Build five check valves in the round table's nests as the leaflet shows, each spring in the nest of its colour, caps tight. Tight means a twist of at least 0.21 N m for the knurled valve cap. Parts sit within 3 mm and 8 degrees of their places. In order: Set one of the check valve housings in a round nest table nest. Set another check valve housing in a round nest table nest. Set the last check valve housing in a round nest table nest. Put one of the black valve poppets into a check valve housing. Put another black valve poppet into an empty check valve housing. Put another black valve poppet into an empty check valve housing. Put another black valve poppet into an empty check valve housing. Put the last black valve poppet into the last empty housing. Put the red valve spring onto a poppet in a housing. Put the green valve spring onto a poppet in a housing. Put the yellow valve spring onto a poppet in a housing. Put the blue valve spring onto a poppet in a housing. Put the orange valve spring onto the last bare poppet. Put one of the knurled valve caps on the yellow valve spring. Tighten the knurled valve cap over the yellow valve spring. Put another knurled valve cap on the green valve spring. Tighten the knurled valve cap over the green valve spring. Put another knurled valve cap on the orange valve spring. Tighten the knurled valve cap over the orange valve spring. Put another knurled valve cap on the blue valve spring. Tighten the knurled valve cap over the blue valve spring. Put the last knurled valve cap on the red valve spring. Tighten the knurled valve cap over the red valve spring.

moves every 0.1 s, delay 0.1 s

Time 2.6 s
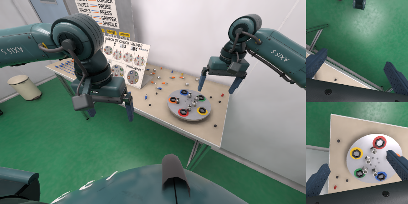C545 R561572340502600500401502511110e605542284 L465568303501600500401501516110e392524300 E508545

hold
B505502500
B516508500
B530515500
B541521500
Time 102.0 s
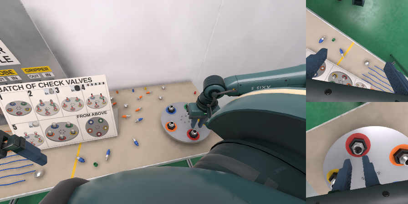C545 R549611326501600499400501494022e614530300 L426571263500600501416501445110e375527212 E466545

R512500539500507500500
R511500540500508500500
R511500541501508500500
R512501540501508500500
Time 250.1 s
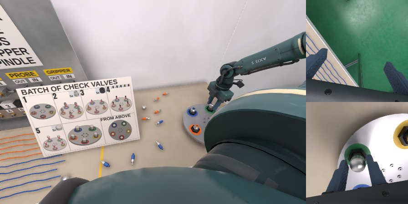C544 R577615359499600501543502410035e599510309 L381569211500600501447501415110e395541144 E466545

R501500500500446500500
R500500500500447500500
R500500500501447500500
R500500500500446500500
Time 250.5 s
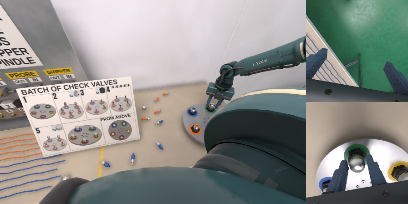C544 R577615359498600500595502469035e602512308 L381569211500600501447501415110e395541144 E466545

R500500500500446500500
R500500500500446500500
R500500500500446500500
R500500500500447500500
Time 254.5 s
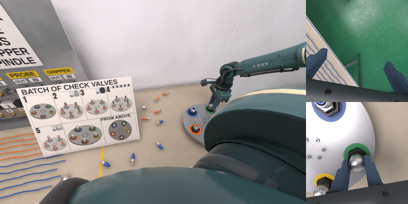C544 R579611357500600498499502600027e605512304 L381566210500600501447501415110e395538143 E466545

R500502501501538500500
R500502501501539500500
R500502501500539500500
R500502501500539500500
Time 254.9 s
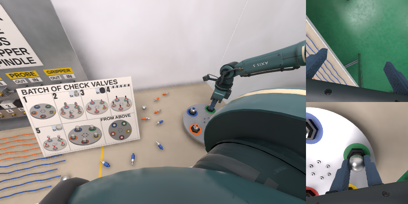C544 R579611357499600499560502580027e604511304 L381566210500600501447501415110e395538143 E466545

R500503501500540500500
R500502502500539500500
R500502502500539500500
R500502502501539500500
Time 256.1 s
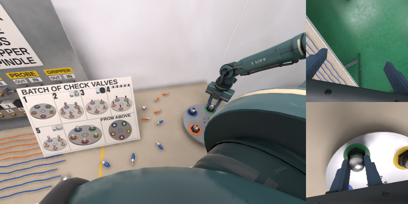C544 R578612357499600501568501427027e600506308 L381566210500600501447501415110e395538143 E466545

R501502501500539500500
R501502501500539500500
R501503501500539499500
R501502501500539499500
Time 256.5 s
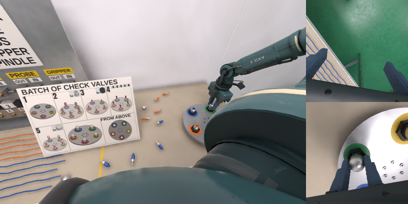C544 R578612357499600501524501403027e597503309 L381566210500600501447501415110e395538143 E466545

R501502501500540500500
R501502501500540500500
R501503501500535500500
R501503501500521500500
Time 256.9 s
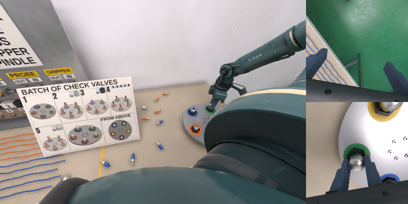C544 R577615360500600501466501406027e592504314 L381569211500600501447501415110e395541145 E466545

hold
hold
R500501501
hold
hold
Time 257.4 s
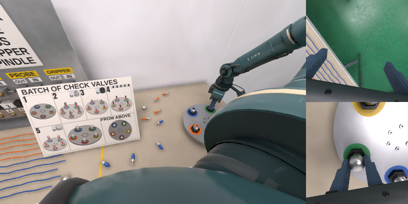C544 R577615360501600501443501418027e591503315 L381569211500600501447501415110e395541145 E466545

hold
hold
R500500500500500500500
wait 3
R500500500500500500514
R500500500500500500508
hold
hold
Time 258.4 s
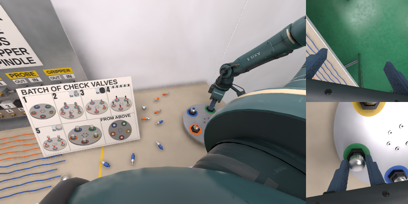C544 R577615360501600501443501418032e590502315 L381569211500600501447501415110e395541144 E466545

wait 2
R501500500501494500500
R501500500501474500500
R500501500500456500500
R500501500500449500500
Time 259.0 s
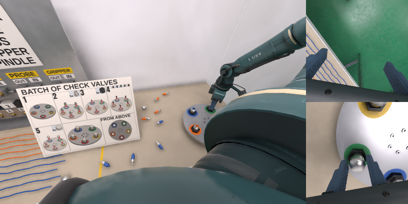C544 R577615359501600502458502409035e592503314 L381569211500600501447501415110e395541144 E466545

R500500500500448500500
R500500500500448500500
R500500500500448500500
R500500500500448500500
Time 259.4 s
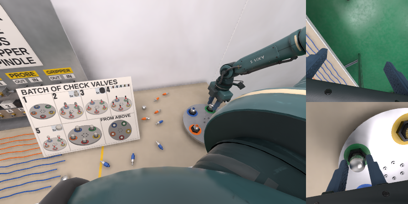C544 R577615359499600502524502403035e597507311 L381569211500600501447501415110e395541144 E466545

R500500500500449500500
R500500500501449500500
R500500500501448500500
R500500500500448500500
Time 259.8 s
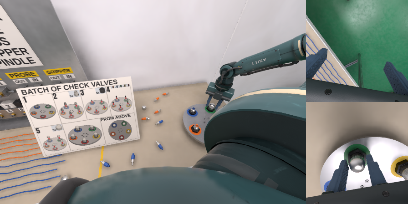C544 R577615359498600501590502457035e600510309 L381569211500600501447501415110e395541144 E466545

R500500500500447500500
R500500500500447500500
R500500500500448500500
R500500500500449500500
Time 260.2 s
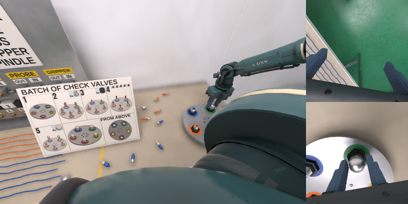C544 R577615359498600500594502533035e602513307 L381569211500600501447501415110e395541144 E466545

R500500500500448500500
R500500500500448500500
R500500500500448500500
R500500500500448500500
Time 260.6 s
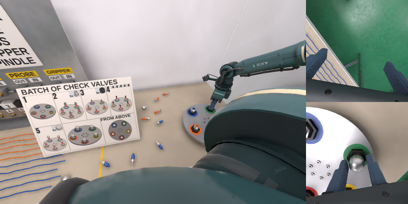C544 R577615359499600498543502590035e604515307 L381569211500600501447501415110e395541144 E466545

R500500500500448500500
R500501500500448500500
R500501500500448500500
R500500500500448500500
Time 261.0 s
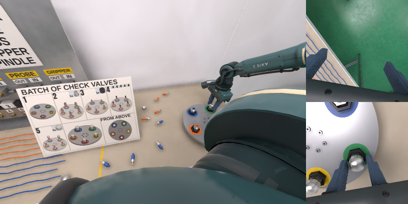C544 R577615360500600498467502594035e605516306 L381569211500600501447501415110e395541144 E466545

R500500500500454500500
R500500500500474500500
R500500500
R500500500500499500500
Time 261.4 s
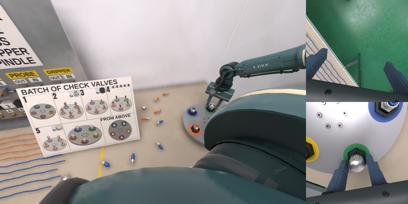C544 R577615360501600499420502560035e605517305 L381569211500600501447501415110e395541144 E466545

hold
hold
R500500500500500500488
hold
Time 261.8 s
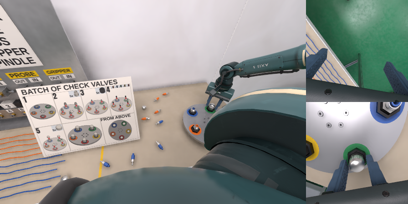C544 R577615360501600499418502558033e605517305 L381569211500600501447501415110e395541144 E466545

hold
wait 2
R500500500500501500494
hold
hold
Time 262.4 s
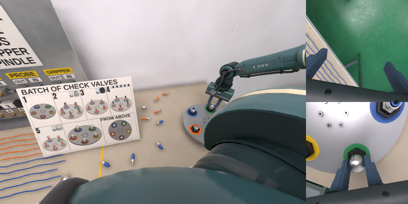C544 R577615360501600499419502558027e605517305 L381569211500600501447501415110e395541144 E466545

R500500500500503500500
R500501500500513500500
R500502500500522500500
R500503500500525500500
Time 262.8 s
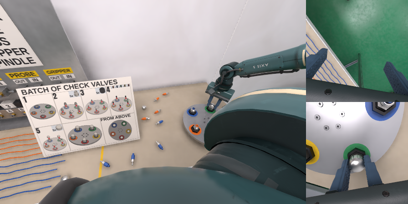C544 R577615360501600499427502568027e605517306 L381569211500600501447501415110e395541144 E466545

R500503501500526500500
R500502501500527500500
R500502501500526500500
R500502501500526500500
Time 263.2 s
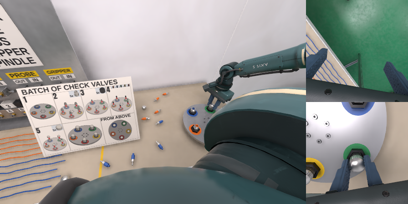C544 R579612357501600498458502591027e605513304 L381566210500600501447501415110e395538143 E466545

R500502501500526500500
R500502501500526500500
R500503501500526500500
R500502501500526500500
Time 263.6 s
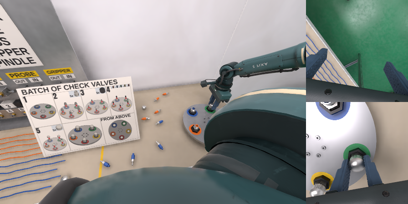C544 R579612357500600498496502600027e605512304 L381566210500600501447501415110e395538143 E466545

R500502501500527500500
R500502501501527500500
R500502501501526500500
R500502501500526500500
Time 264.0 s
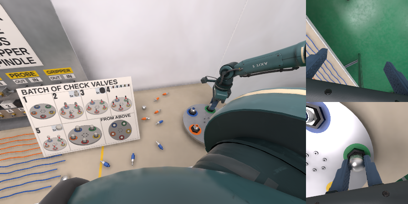C544 R579612357499600498530502595027e604512304 L381566210500600501447501415110e395538143 E466545

R500502501500526501500
R500503501500526500500
R500502501500526500500
R500502501500526500500
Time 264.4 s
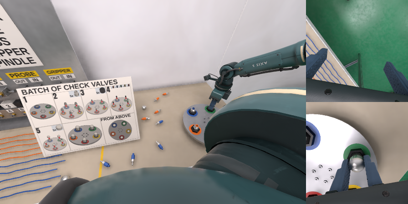C544 R579612357499600499564502577027e604511305 L381566210500600501447501415110e395538143 E466545

R500502501500527500500
R500502501500526500500
R500502501501527500500
R500502501501526500500
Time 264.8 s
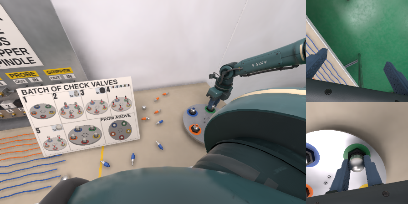C544 R578612357498600499591502542027e603510306 L381566210500600501447501415110e395538143 E466545

R500502501500526500500
R500503501500526500500
R500502501500526500500
R500502502500526500500
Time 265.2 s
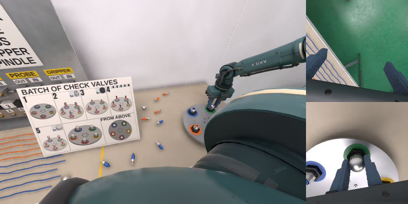C544 R578612357499600500600501505027e602509306 L381566210500600501447501415110e395538143 E466545

R500502501500527500500
R500502501500526500500
R500502501500526500500
R500502501500526500500
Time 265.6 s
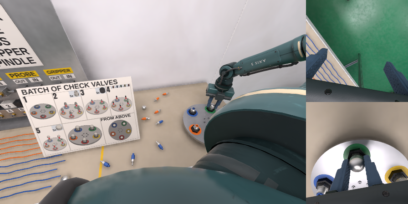C544 R578612357499600500594501466027e601507307 L381566210500600501447501415110e395538143 E466545

R500502501501526500500
R500503501501526500500
R500502501500526500500
R501502501500527501500
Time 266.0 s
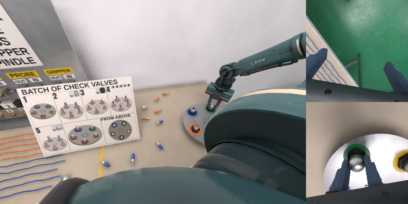C544 R578612357499600501575501433027e600506308 L381566210500600501447501415110e395538143 E466545

R500501500500496500500
hold
hold
hold
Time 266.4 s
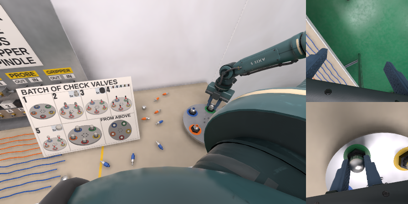C544 R577616359499600501574501433027e598509310 L381569211500600501447501415110e395541144 E466545

hold
R500500500500501500500
R499500500500503500500
R499500500500504500500
R500500500500504500500
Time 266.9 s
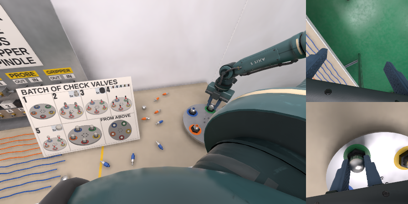C544 R577616359500600501572501431027e598509310 L381569211500600501447501415110e395541144 E466545

R500500500500504500500
R500500500500504500500
R500500500500504500500
R500500500500504500500
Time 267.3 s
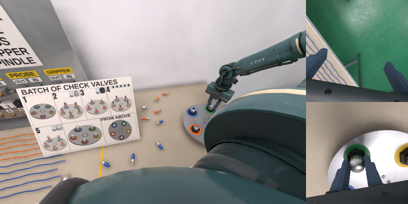C544 R577616359500600502568501427027e598509310 L381569211500600501447501415110e395541144 E466545

R500500500500504500500
R500500500500504500500
R500500500500504500500
R500500500500504500500
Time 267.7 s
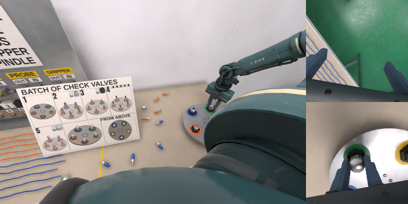C544 R577616359500600502564501423027e598508311 L381569211500600501447501415110e395541144 E466545

R500500500500504500500
R500500500500504500500
R500500500500504500500
R500500500500504500500
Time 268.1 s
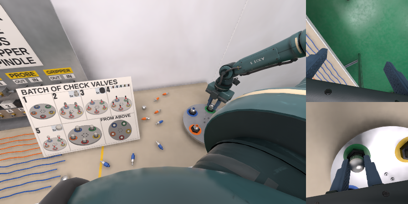C544 R577616359500600502559501420027e598508311 L381569211500600501447501415110e395541144 E466545

R500500500500504500500
R500500500500504500500
R500500500500504500500
R500500500500505500500
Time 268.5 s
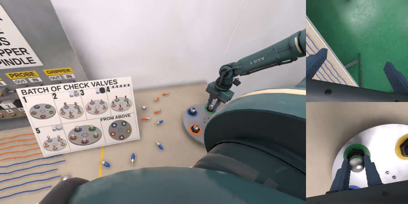C544 R577616359500600502555501416027e597508311 L381569211500600501447501415110e395541144 E466545

hold
R500500500500502500500
R500500500500502500500
R500500500500502500500
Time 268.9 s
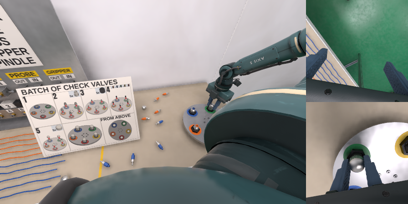C544 R577616359500600502551501414027e597508311 L381569211500600501447501415110e395541144 E466545

R500500501500502500500
R500500501500502500500
R500500500500502500500
R500500500500502500500
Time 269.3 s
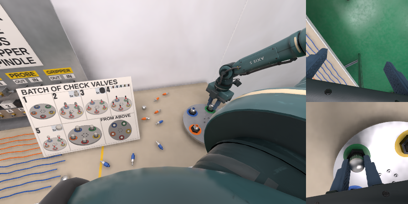C544 R577616359500600501549501413027e597508311 L381569211500600501447501415110e395541145 E466545

R500500500500502500500
R500500500500502500500
R500500501500502500500
R500500501500502500500
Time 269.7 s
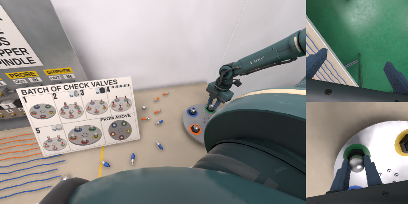C544 R577616359500600501548501412027e597508311 L381569211500600501447501415110e395541144 E466545

R500500500500503500500
hold
R500500500500502500500
hold
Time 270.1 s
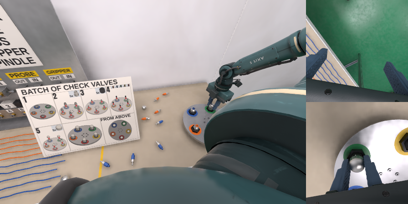C544 R577616359500600501546501411027e597507311 L381569211500600501447501415110e395541144 E466545

R500500500500502500500
hold
R500500500500502500500
R500500500500503500500
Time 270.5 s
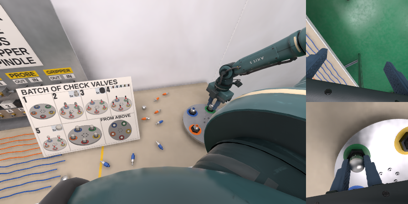C544 R577616359500600501544501410027e597507311 L381569211500600501447501415110e395541144 E466545

hold
R500500500500502500500
R500500500500502500500
R500500500500502500500
